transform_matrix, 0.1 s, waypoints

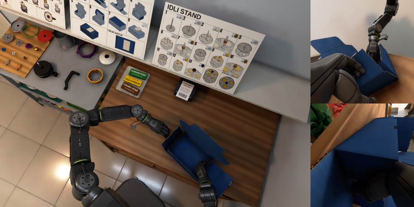R 528 -128 823, 72 -8 -69, 9 100 -2, 0, tips 14 33 104, 18 43 105, 4 42 105, -10 42 101, -23 40 91. L 488 161 895, 9 -50 -86, -15 85 -51, 53, tips 12 -6 104, 18 -71 105, 4 -72 105, -11 -72 102, -23 -74 92. Base. Camera 250 -7 2122, 27 24 -93, 67 -74 0
right matrix: -0.690 0.094 0.717 0.528 0.053 0.995 -0.080 -0.128 -0.722 -0.017 -0.692 0.823; gripper: 0.000; thumb: 0.014 0.033 0.104; index: 0.018 0.043 0.105; middle: 0.004 0.042 0.105; ring: -0.010 0.042 0.101; little: -0.023 0.040 0.091
left matrix: -0.985 -0.149 0.088 0.488 -0.173 0.849 -0.499 0.161 0.000 -0.507 -0.862 0.895; gripper: 0.053; thumb: 0.012 -0.006 0.104; index: 0.018 -0.071 0.105; middle: 0.004 -0.072 0.105; ring: -0.011 -0.072 0.102; little: -0.023 -0.074 0.092
base: 0.000 0.000 0.000

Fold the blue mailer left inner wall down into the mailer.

right matrix: -0.682 0.102 0.724 0.529 0.062 0.995 -0.082 -0.130 -0.728 -0.011 -0.685 0.818; thumb: 0.020 0.067 0.083; index: 0.015 0.021 0.092; middle: 0.004 0.034 0.100; ring: -0.011 0.042 0.101; little: -0.023 0.038 0.090
left matrix: -0.985 -0.149 0.087 0.487 -0.173 0.854 -0.490 0.147 -0.001 -0.498 -0.867 0.895; gripper: 0.056; thumb: 0.012 -0.004 0.104; index: 0.018 -0.075 0.105; middle: 0.004 -0.074 0.105; ring: -0.011 -0.075 0.102; little: -0.023 -0.076 0.091
base: 0.000 0.000 0.001
